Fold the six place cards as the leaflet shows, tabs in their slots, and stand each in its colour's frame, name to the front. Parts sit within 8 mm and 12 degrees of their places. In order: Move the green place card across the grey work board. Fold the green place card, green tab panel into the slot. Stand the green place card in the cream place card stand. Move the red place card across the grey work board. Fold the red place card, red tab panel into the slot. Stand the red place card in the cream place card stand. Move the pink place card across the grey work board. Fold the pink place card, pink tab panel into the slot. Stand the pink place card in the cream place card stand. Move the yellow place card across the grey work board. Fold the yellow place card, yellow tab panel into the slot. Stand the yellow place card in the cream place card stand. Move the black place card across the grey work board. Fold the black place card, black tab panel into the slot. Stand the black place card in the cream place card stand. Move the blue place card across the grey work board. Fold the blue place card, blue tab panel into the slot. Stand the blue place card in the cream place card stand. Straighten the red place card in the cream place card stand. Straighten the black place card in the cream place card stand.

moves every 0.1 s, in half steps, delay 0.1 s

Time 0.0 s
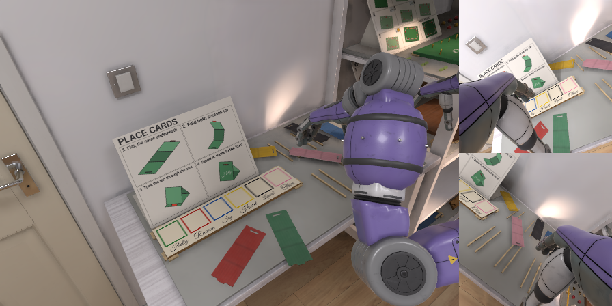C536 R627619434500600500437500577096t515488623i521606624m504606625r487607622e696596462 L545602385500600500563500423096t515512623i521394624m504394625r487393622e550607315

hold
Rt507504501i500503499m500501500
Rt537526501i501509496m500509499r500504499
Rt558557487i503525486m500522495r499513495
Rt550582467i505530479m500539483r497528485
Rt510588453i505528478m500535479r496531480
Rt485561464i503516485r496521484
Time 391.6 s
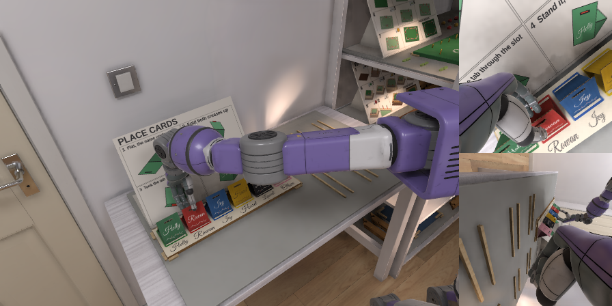C536 R619658473448550570422504438000t522544580i517546624m506544574r490540566e731610440 L455663410525586455541449425029t515475625i521432625m504431626r487433621e508592369

hold
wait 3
L501496502
L500492503
L496486508
L495478513
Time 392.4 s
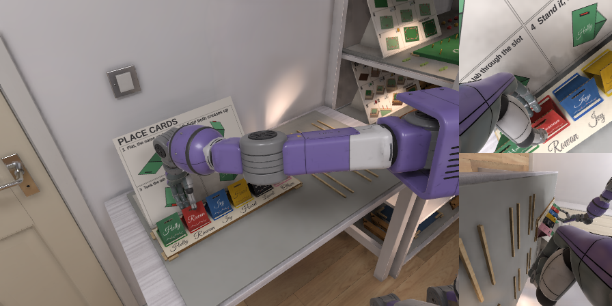C536 R619658473448550570422504438000t522544580i517546624m506544574r490540566e731610440 L455662410525586456541449425030t515476624i521431625m504431626r487430621e508592369

L498472518
L506470523
L519474531
L534480538
L553488541
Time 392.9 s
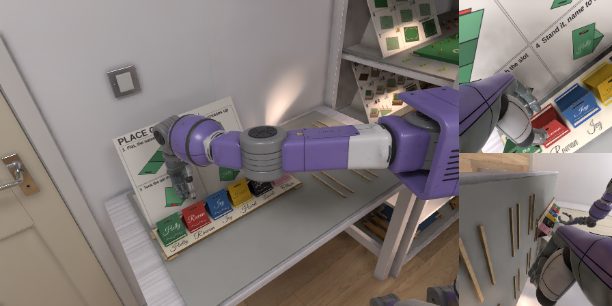C536 R619658473448550570422505438000t522544580i517546624m506544574r490540566e731610440 L457655416525586456541449424030t515476625i521431625m504431626r487430621e508591371

L572494547503500500500
L579498550
L580498549503500500500
L578498548
L576498547503500500500
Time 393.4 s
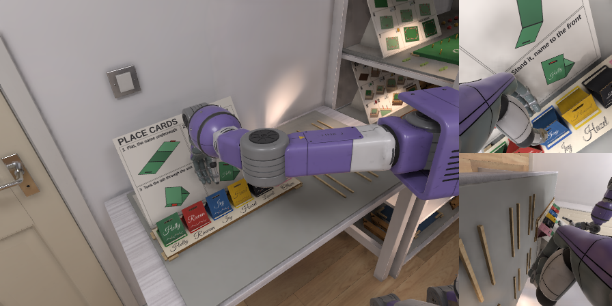C536 R619658473448550570422504438000t522544580i517546624m506544574r490540566e731610440 L475653428524587457542451424030t515476625i521431625m504431626r487430621e508590366

L574500546
L574500546
L569502542503500500500
L562506537
L554512526
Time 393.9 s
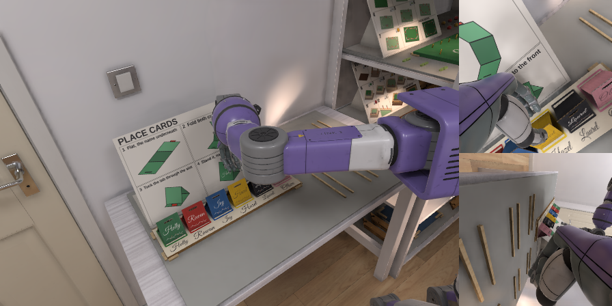C536 R619658473448550570422504438000t522544580i517546624m506544574r490540566e731610439 L493653439523588458542452423030t515476625i521431625m504431626r487430621e508591369

L542518512t500499500i500501500m500501500r500501500
L529520504
L522520500t500497500i500502500m500502500r500502500
L514520495t500495499i500502499m500502499
L508520494t500498500i500502500m500503500r500502500
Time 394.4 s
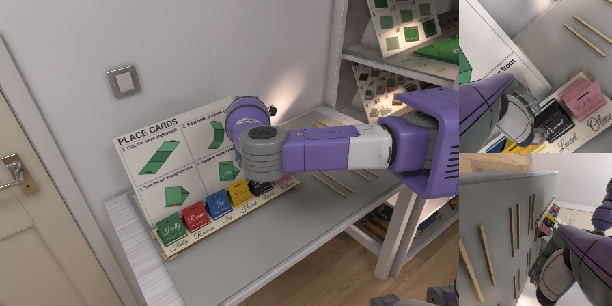C536 R619658473448550570422504438000t522544580i517546624m506544574r490540566e731610440 L505658444522588459542453423028t515475625i521432625m504432626r487432621e508591371

L507518493t500497500i500502500m500501500
L504516492t501494499i500503500m500502500
L501512494t500499500i499500500m500501500r500501500
L502506499t500502500i499500500
Li500499500
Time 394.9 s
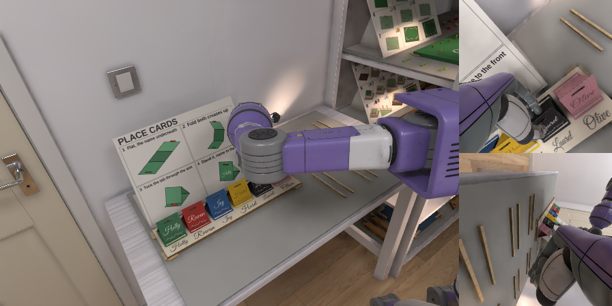C536 R619658473448550570422504438000t522544580i517546624m506544574r490540566e731610440 L507662442523588459542453423019t515468624i521435625m504435625r487434621e508592370

hold
hold
Lt500496500i500504500m500505500r500504500
hold
Lt500496500i500504500m500505500r500505500
Lt500501500i500499500m500501500
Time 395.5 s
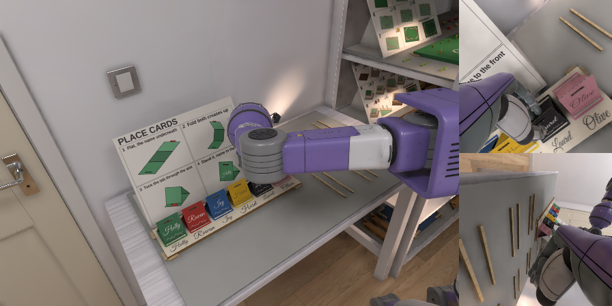C536 R619658473448550570422504438000t522544580i517546624m506544574r490540566e731610440 L507662442523588459542453423017t515469624i521437625m504438625r487437621e508592370

Lt500496499i500502499m500501499
Lt500499500i500502500m500501500
Lt500499500i500501500
Lt500496499i500502500m500502500
Lt500499500i500501500m501500500
Lt500499500m500501500
Lt500496499i500502499m500502499r500504500
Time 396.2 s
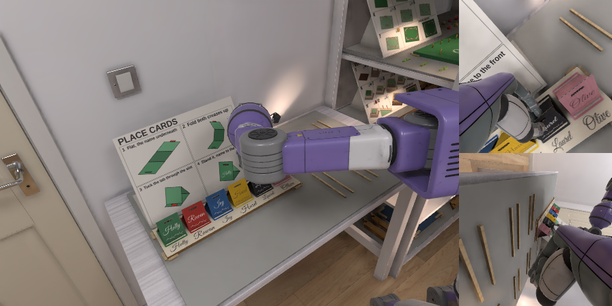C536 R619658473448550570422504438000t522544580i517546624m506544574r490540566e731610440 L507662442523588459542453423009t515465624i521441625m504441625r487440621e508592370

Lt500498501i500503501m500503500
Lt500498501i500503501
Lt500501501i500501501m500499501
Lt500496499i500502499m500502500
Lt500499500i500501500m500501500
Lt500496500i500505500m500505500r500504500
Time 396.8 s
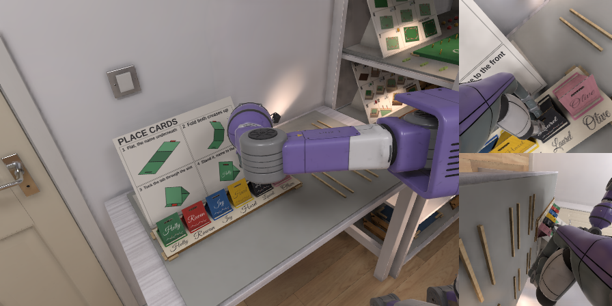C536 R619658473448550570422504438000t522544580i517546624m506544574r490540566e731610440 L507662442523588459542453423002t515461624i521444625m504444625r487444621e508592370

Lm500505500
Lt500496500i500505499r500505500
Lt500497499i500503499m500500499r500506500
Lt501492497i500504498m500500499
Lt501488495i499506497m500502498
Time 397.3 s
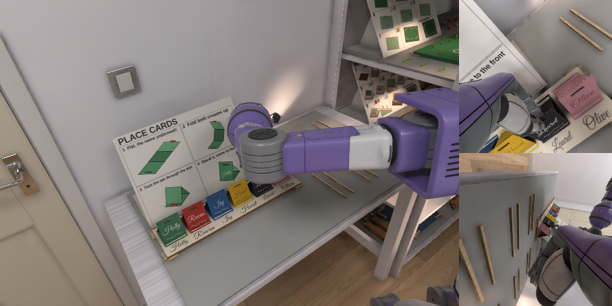C536 R619658473448550570422504438000t522544580i517546624m506544574r490540566e731610440 L507662442523588459542453423000t515461625i521447626m504448625r487450622e508592370

hold
Li499508497m500503499r501502499
hold
L500500500500502500500
L501500502500508500500
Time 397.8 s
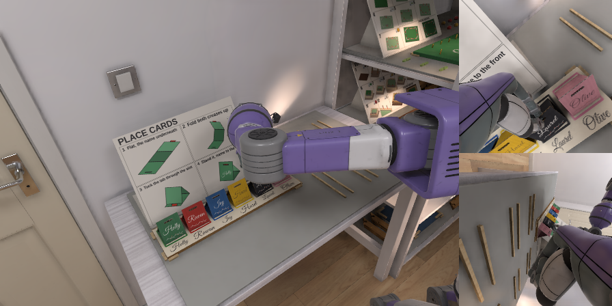C536 R619658473448550570422504438000t522544580i517546624m506544574r490540566e731610440 L507662442523588459542453423000t516460624i521447625m504449625r488451622e508592370

L501500502500510500500
L501500502500510500500
L500502503500506500500
L498504501499502498500
L498504501496500498500
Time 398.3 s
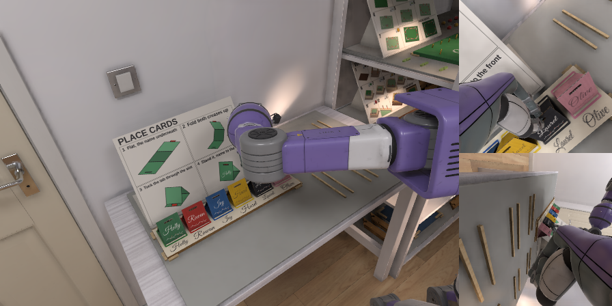C536 R619658473448550570422504438000t522544580i517546624m506544574r490540566e731610440 L507662443520588457537453420000t516460624i521447625m504449625r488452622e508592370

L497504502
L498506504496500498500
L500506503
L498506501496500498500i500505498m500500499
L500506500
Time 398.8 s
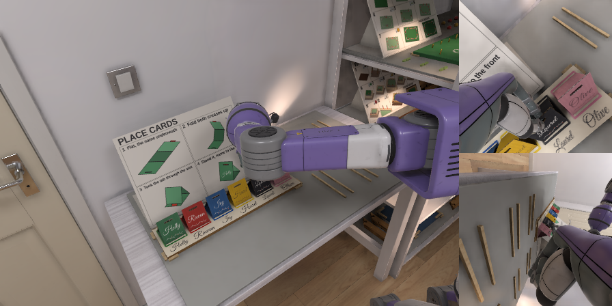C536 R619658472448550570422504438000t522544580i517546624m506544574r490540566e731610439 L507663443521587455536450421000t515461624i521448625m504450624r488452621e508592373

L500504500
L500500500
L500498500
hold
Lt500488496m500502500
hold
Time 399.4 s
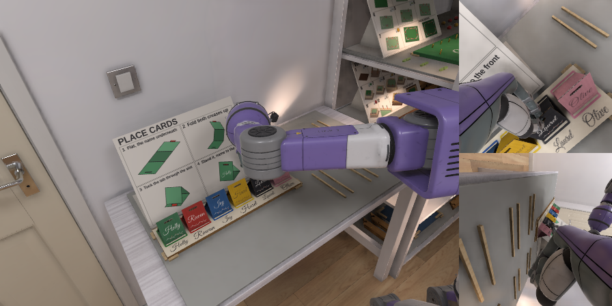C536 R619658473448550570422504438000t522544580i517546624m506544574r490540566e731610440 L507663443522586454535449422000t515460624i521447625m504449625r488452622e508593373

hold
L500502500
L500504500
L498504501499500498500
L498506501
hold
hold
L500502500
L500500500
L500500500m501502498r499500500
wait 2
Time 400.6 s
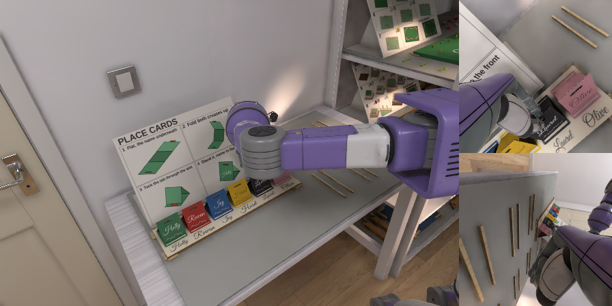C536 R619658473448550570422504438000t522544580i517546624m506544574r490540566e731610440 L507663444522586453535448422000t515460624i521447625m504449624r487452622e508593374

Lt500494498i500503499m500501499r501500500
Lt500501500i500501500m499500500r501500500
Li500499500m499499501r500499500
Lt500502500i500498500m500498501r500498500
Lt500502500i500497500m500498500r500497500
Lt500503500i500497500m500497500r500497500
Lt500508500i500492500m500490500r500492500
Lt500513500i500487500m500485501r500481500
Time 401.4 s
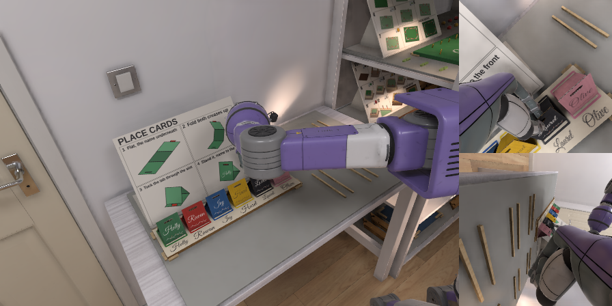C536 R619658473448550570422504438000t522544580i517546624m506544574r490540566e731610440 L507663444522586453535448422004t515464624i521444625m504446624r487449622e508593374

Lt500510500r500483500
Lm500493500r500490500
Lm500497500r500497500
hold
hold
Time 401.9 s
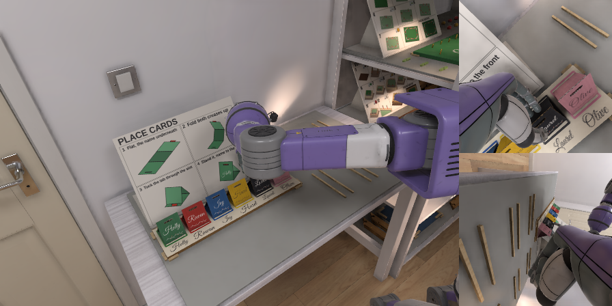C536 R619658473448550570422504438000t522544580i517546624m506544574r490540566e731610440 L507663444522586453535448422029t515475624i521431625m504431625r487431622e508593374

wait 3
L499496498505498504500t500495500i500505500m500505500r500505500
L500490497509496506500t500495499i500503499m500501499r500506500
L500492497506496505500t500498500i500502500m500502500r500502500
Lt500496500i500505500m500504500r500504500
Li500503501m500504501r500505500
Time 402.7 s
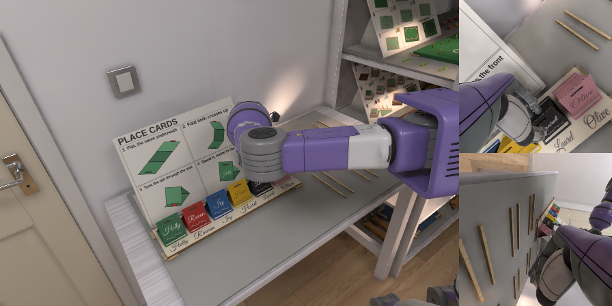C536 R619658472448550570422504438000t522544580i517546624m506544574r490540566e731610440 L507662443521588457538453421023t516472624i521435625m504433625r487435622e508592371

Li500505500m500505500
Lt499496500i500503500m500505500
Lt500498499i500503499m500501499
Lt500493498i499505498m500502499
Lt500497500i500503500m500504500r500503500
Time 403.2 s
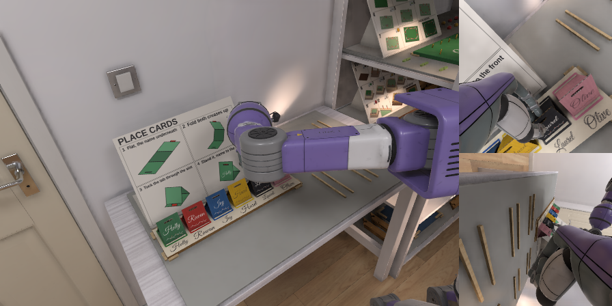C536 R619658473448550570422504438000t522544580i517546624m506544574r490540566e731610440 L507662443520588457539453421013t515467624i521440626m504440625r487440622e508592371

Li500503501m500504501
Lt500500501i500501501m500503501r500503500
Lm500501500
Lt500494499i500504499m500502499r500506500
Lt500497500i500505500m500505500r500505500
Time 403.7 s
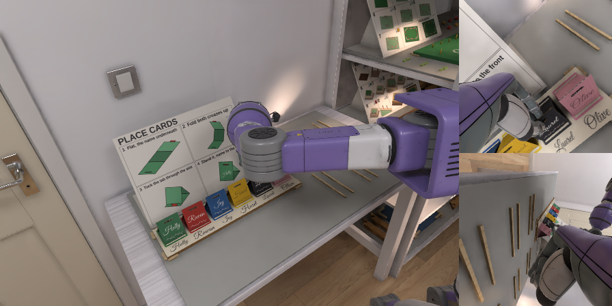C536 R619658473448550570422504438000t522544580i517546624m506544574r490540566e731610440 L507662443520588457539453421005t515464624i521444625m504443626r487443622e508592371

Lt500497500i500505500r500505500
Lt500502501i500499500m500504500
Lt500496499i500501499m500499499r500503500
Lt501491497i500503498m500500499
Lt501488496i499506498m500501499
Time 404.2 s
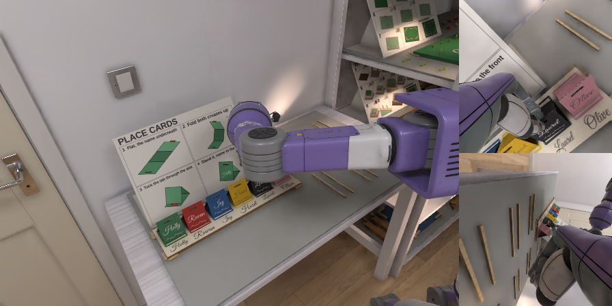C536 R619658473448550570422504438000t522544580i517546624m506544574r490540566e731610440 L507662443520588457539453421000t515462625i521447625m504448625r487450622e508592371

Lt501490496i499507497r501503499
Li499508497m500502499
hold
hold
L500502500
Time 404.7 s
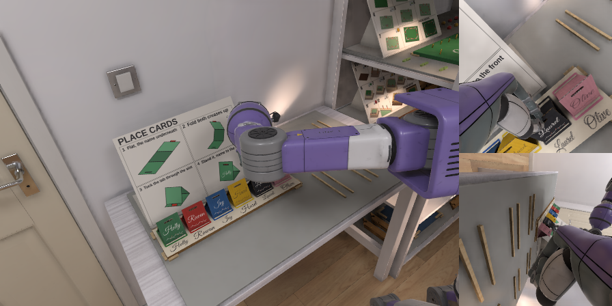C536 R619658473448550570422504438000t522544580i517546624m506544574r490540566e731610440 L507662443520588457539453421000t515460624i520448625m504448624r488452622e508592371

L500504500
L500506500499500498500
L498508501498500497500
L498508501
L498508501497500500500t501489497i500505499
hold
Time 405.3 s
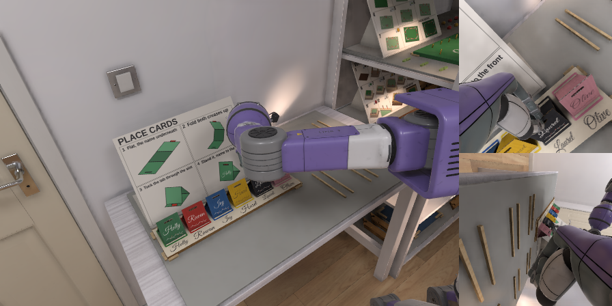C536 R619658473448550570422504438000t522544580i517546624m506544574r490540566e731610440 L507662443522587457538452421000t515461624i520449625m504449624r488452621e508592372

Lr499500500
L499504498i500504498
L500500500
Lr501501499
hold
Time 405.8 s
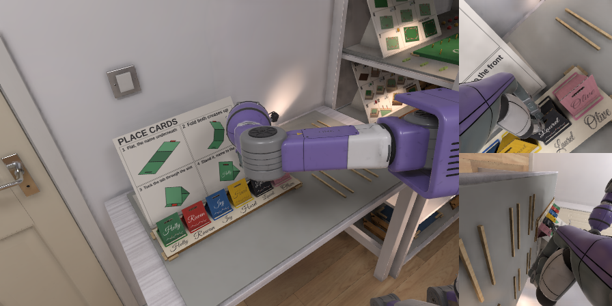C536 R619658473448550570422504438000t522544580i517546624m506544574r490540566e731610440 L507662444522587456538451422000t516461624i521448625m504449624r487452622e508592372

Lt500489496
hold
Lt500492497i500504498r499500500
Lt500497499i500502499r499500500
Lt500501500i500499500m500499500r500499500
Lt500501500i500499500m500498500
Lt500502500i500498500m500497500r501498500
Lt500502500i500497500m500497500r500497500
Lt500506500i500493500m500493500r500492500
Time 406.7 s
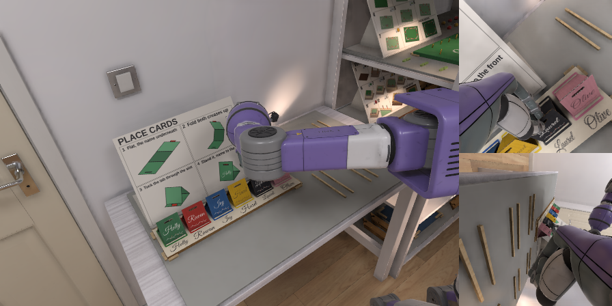C536 R619658473448550570422504438000t522544580i517546624m506544574r490540566e731610440 L507662444522587456538451422002t515463624i521446625m504446624r488451621e508592372

Lt500511500i500488500m500488501r500486501
Lt500512500i500486500m500486501r500483500
Lr500487500
Lr500492500
Lm500498500
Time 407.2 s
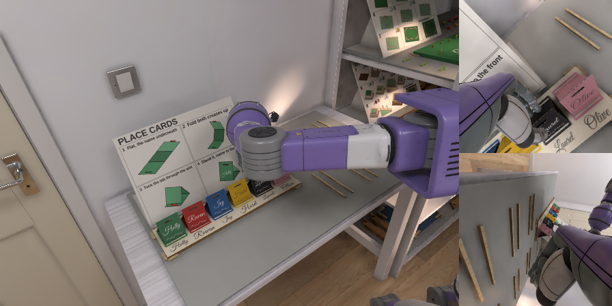C536 R619658473448550570422504438000t522544580i517546624m506544574r490540566e731610440 L507662444522587456538451422030t515476624i521431625m504431625r488432621e508592372

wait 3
L500498500
L498496501t500501500i500499500m500499500r500499500
L498488504
L497478507t500503500i500497500m500497500r500497500
L497464507r500497500
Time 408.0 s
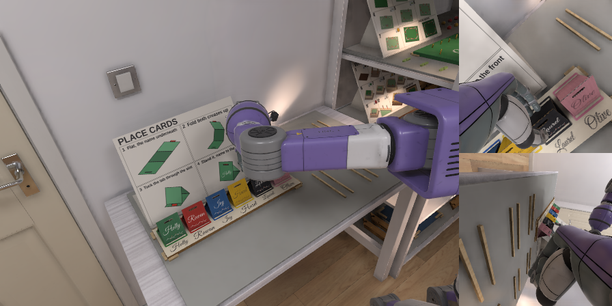C536 R619658473448550570422504438000t522544580i517546624m506544574r490540566e731610440 L506661444522587456538451422033t515478624i521429625m504429625r488429622e508592373

L500454503t500503500i500497500m500497500r500497500
L509450499502504499500t500505500i500495500m500495500r500495500
L523452494503508500500t500503500i500497500m500497500r500497500
L542458487508514501500t500507500i500493500m500493500r500493500
L561466482511522502500t500502500i500498500m500498500r500498500
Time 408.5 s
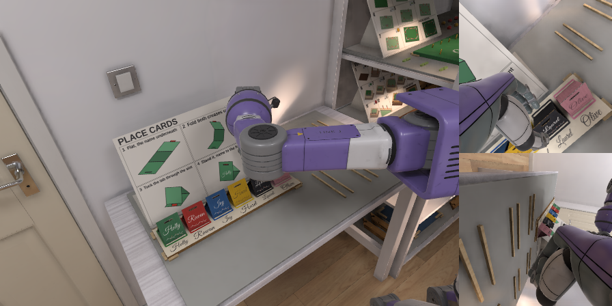C536 R619658473448550570422504438000t522544580i517546624m506544574r490540566e731610440 L508649444520588456536452420044t515483624i521424625m504423625r488423622e508591371

L570472478514526502500t500507500i500493500m500493500r500493500
L572476477516526501500t500502500i500498500m500498500r500498500
L575478475516526501500t500507500i500493500m500493500r500493500
L576478476514526502500t500502500i500499500m500499500r500498500
L574478477514526502500t500507500i500494500m500494500r500494500
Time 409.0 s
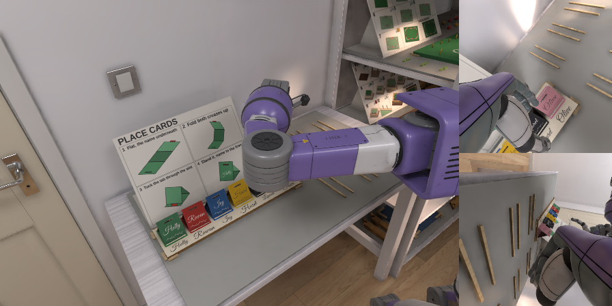C536 R619658473448550570422504438000t522544580i517546624m506544574r490540566e731610440 L526642439508594466517465408057t515489624i521417625m504417625r488416622e509588360

L571478480514526500500t500502500i500499500m500498500r500499500e503504476
L564480480513524501500t500507500i500493500m500493500r500494500
L557482480513522501500t500502500i500498500m500498500r500498500
L540490484507514500500t500507500i499493500m500493500r500493500
L521496492504508499500t500510500i499490500m500490500r500489500
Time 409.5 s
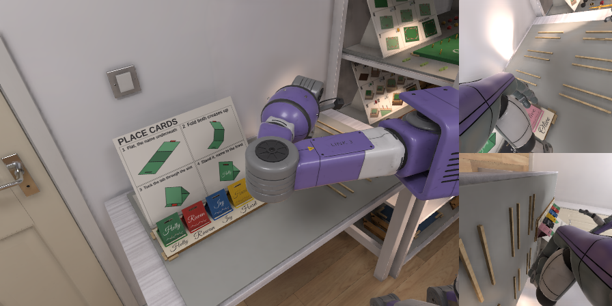C536 R619658473448550570422504438000t522544580i517546624m506544574r490540566e731610440 L544636433499597478495478403072t515496624i522410625m504410625r488410622e510588353

L509500499t500515499i500488500m501485500r500488500
Lr500491500
Li500494499r500493500
Li500497499m500498500
hold
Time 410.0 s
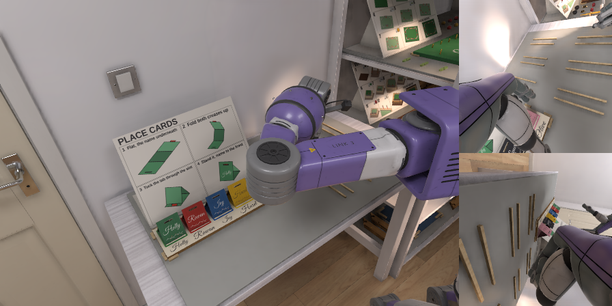C536 R619658473448550570422504438000t522544580i517546624m506544574r490540566e731610440 L547636432498598480492480402096t515511623i521396625m504395625r488395622e510588352

hold
hold
hold
hold
hold
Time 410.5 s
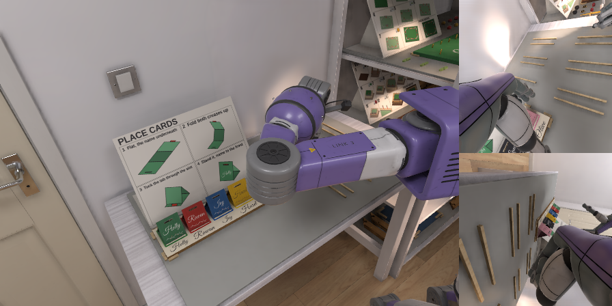C536 R619658473448550570422504438000t522544580i517546624m506544574r490540566e731610440 L547636432499598479492479402096t515512623i521394624m504394625r488393622e510588352

hold
hold
hold
hold
hold
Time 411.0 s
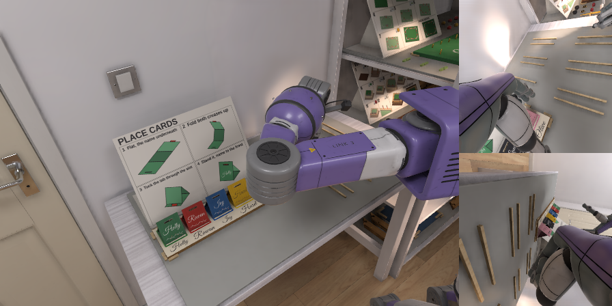C536 R619658473448550570422504438000t522544580i517546624m506544574r490540566e731610440 L547636432499598479492479402096t515512623i521394624m504394625r488393622e510588352

done
